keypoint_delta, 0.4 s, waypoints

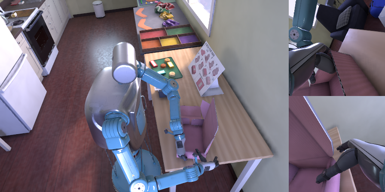R 278 1112 579, 14 47 87, 93 23 -27, 96, tips 33 -20 119, 21 104 125, 4 106 126. L 146 1143 601, 33 94 -2, 9 -1 100, 5, tips 15 -35 124, 21 -54 126, 4 -56 125. Base. Camera 1166, -6 70 71, 100 9 0

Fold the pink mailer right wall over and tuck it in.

R496516502506508496498501498t469518505i500502499m500500500 L500500500500499495501499504t501487496i499509497m500504498
